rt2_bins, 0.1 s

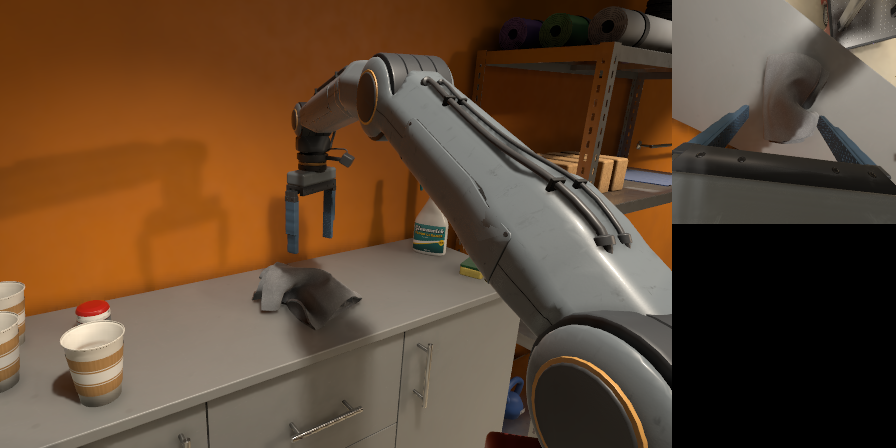R 424 -698 1015, 0 0 -100, 37 93 0, 128. Camera 190 274 1349, 17 -94 -28, -98 -19 3

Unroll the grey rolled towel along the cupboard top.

0 130 130 112 128 128 128 0
